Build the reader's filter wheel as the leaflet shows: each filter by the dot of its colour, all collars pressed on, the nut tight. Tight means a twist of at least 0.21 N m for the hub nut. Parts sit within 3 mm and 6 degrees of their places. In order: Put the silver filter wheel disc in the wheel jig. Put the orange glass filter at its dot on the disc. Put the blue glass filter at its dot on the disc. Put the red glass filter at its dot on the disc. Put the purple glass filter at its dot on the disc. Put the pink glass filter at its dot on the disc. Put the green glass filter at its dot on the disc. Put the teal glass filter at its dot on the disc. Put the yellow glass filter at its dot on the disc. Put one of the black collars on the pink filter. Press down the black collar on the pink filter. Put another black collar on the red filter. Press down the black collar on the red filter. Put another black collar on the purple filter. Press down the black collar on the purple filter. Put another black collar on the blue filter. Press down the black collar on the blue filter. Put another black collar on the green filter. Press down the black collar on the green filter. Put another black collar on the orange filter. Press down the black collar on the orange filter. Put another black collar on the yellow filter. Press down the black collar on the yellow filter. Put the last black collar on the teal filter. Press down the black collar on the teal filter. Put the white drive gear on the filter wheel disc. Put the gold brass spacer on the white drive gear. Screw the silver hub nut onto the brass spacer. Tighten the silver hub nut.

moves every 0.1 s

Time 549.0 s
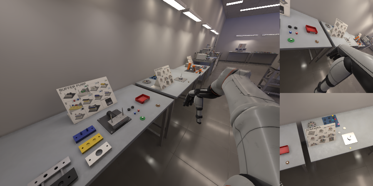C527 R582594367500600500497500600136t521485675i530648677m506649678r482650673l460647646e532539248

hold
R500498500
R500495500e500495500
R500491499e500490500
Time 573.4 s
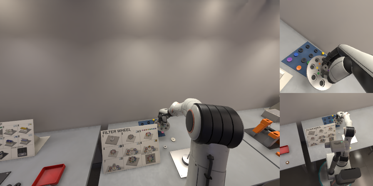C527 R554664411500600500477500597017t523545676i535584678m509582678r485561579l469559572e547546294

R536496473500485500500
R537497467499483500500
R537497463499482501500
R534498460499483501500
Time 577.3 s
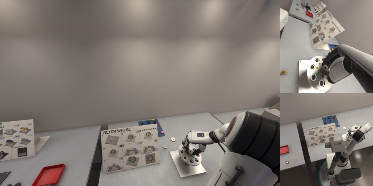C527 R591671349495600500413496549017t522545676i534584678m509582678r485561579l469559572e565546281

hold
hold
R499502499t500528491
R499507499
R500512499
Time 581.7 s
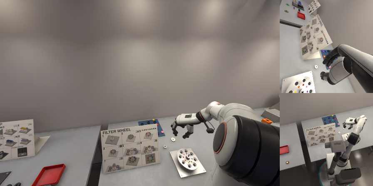C527 R572642365500600500416500554033t522540676i534594678m509594678r486557594l470556585e548540271

R483468513
R488477509500501500500
R493486505
R497493502
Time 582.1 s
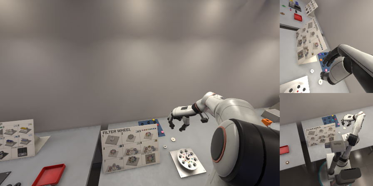C527 R566631369501600499417501556033t522540676i534594678m509594678r486557594l470556585e546539269

hold
R500500500
hold
hold
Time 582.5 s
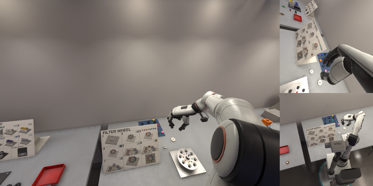C527 R566631369500600500417500556033t522540676i534594678m509594678r486557594l470556585e546539269

hold
hold
R501499500
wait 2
R500500499
hold
B500498501
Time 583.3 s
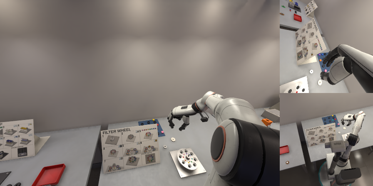C527 R566631370500600500417500556033t522540676i534594678m509594678r486557594l470556585e546539269

B500490502
B500480504
B500469507
B501460510
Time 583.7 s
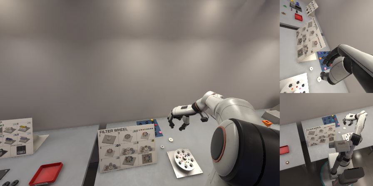C527 R566631370501600500417501556033t522540676i534594678m509594678r486557594l470556585e544539269

B501453512
B501447513
B501440515
B501436516
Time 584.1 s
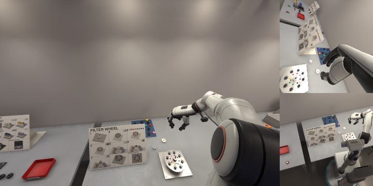C527 R566631370500600500417501556033t522540676i534594678m509594678r486557594l470556585e543539269

B501434516
B501434515
B501435515
B501438515
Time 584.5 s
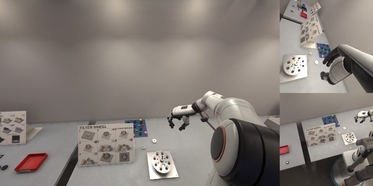C527 R566631370500600500417500556033t522540676i534594678m509594678r486557594l470556585e542539269

B501442515
B501450513
B500456511
B500465508
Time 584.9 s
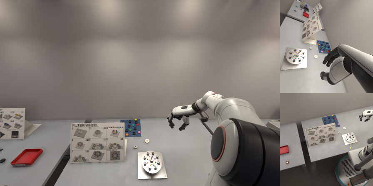C527 R566631370500600500417500556033t522540676i534594678m509594678r486557594l470556585e543539269

B500474506
B500485504
hold
hold
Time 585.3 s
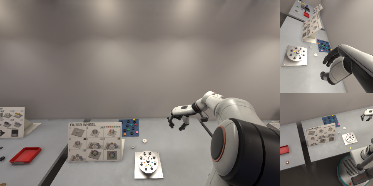C527 R566631370500600500417500556033t522540676i534594678m509594678r486557594l470556585e546539269

hold
hold
hold
R500501499
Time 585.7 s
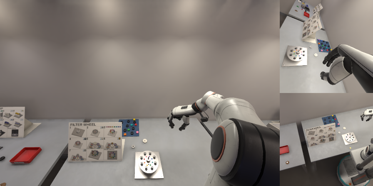C527 R566631370500600500417500556033t522540676i534594678m509594678r486557594l470556585e546539269

R500506499e500506500
R500512499e500513500
R500517499e500518500
R500520500e500520500
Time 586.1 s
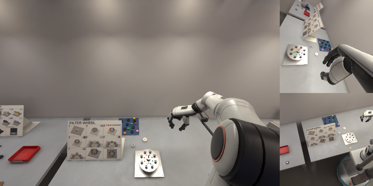C527 R566631370500600500417500556033t522540676i534594678m509594678r486557594l470556585e546538269

R499525500e501521501
R499524499e501520501
R500521499e500520500
R501519499e500520500
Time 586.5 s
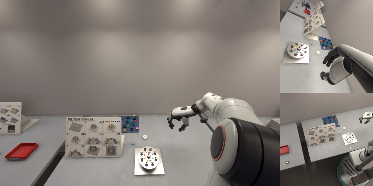C527 R566633370500600500417500556033t522540676i534594678m509594678r486557594l470556585e546539270

R500517499e500520499
R500518499e500520499
R500519500e500520500
R500519500e500520500
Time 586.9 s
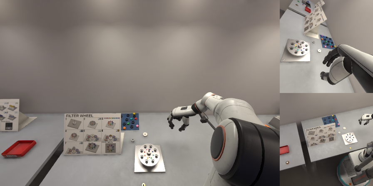C527 R566632370500600500417500556033t522540676i534594678m509594678r486557594l470556585e546538270

R500520499e500521500
R500519499e500520500
R500519499e500520500
R500520499e500520500
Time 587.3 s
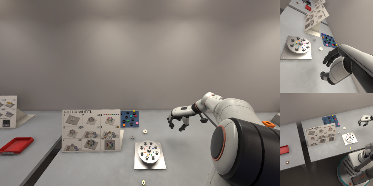C527 R566632370500600500417500556033t522540676i534594678m509594678r486557594l470556585e546538270

R500520499e500520500
R500519500e500520500
R500519500e500520500
R500519499e500520500
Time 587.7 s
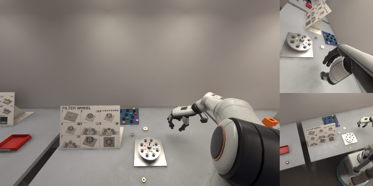C527 R566632370500600500417500556033t522540676i534594678m509594678r486557594l470556585e546539270

R500515499e499520499
R500509499e499516498
R499504499e499508499
hold
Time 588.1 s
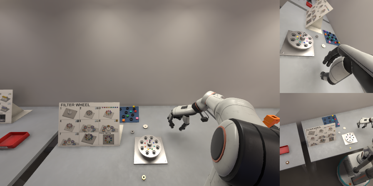C527 R566630369500600500417500556033t522540676i534594678m509594678r486557594l470556585e546539269

R500500500
hold
hold
R494500501i500498500m500497500
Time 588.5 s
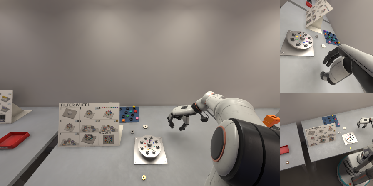C527 R566631370500600500417500556033t522540676i534594678m509594678r486557594l470556585e546539269

R487500504500499500500i500499500m500498499
R477500509500497500500t500508498i499495499m499495498r499501498l500500498
R469500513500497500500t499503501i500498500m500499500r499500500l500499500
R462502517500496500500t500505499i500497499m500497499r500500499l500500499
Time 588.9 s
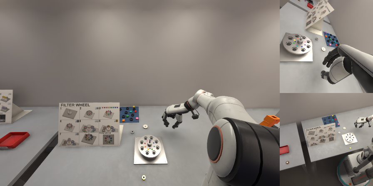C527 R554631374500600499415501553025t521544676i533590678m509590677r486557593l470556584e545539270

R458503520501496500500t500497501i501501500m500501501r500500501l500500501
R456504523501496500500t500499500
R455505524501495501500t500498501i500501501
R456506524501495501500
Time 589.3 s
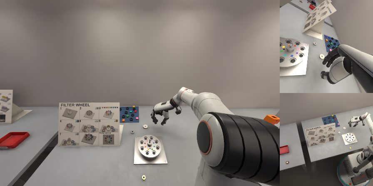C527 R535633385501600498411502546027t521542676i534591678m509591678r486557594l470556585e544540277

R456507524502496501500
R455507524502496501500
R456508523502496501500
R456508522502496501500
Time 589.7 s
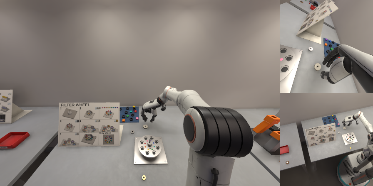C527 R518637394501600498409502541027t521542677i534591678m509591678r486557594l470556585e541543286

R455508521502495502500
R454508520501495502500
R455509518502496501500
R453508516502496501500
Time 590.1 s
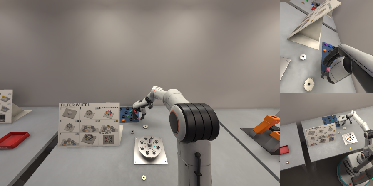C527 R495642403501600499406501534027t521542677i534591678m509591678r486557594l470556585e536548297

R453507513502496501500
R451506510502496501500
R451506507501496502500
R454504504501496502500
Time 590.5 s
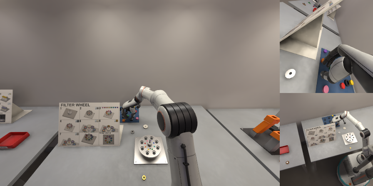C527 R473645407501600499404501527027t521542677i534591678m509591678r486557594l470556585e529553305

R462503502502497501500
R472501500502498501500
R482501499501498501500
R493499499
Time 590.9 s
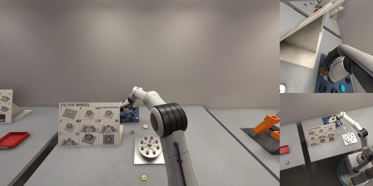C527 R462646408501600500403501524027t521542677i534591678m509591678r486557594l470556585e524556308

R498498499
R501498499
hold
hold
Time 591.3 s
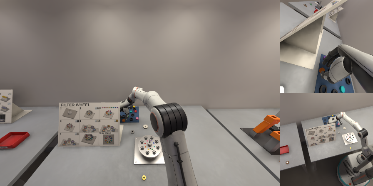C527 R461646408500600500403500524027t521542677i534591678m509591678r486557594l470556585e524556308

hold
hold
R502499499
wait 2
R501498499
hold
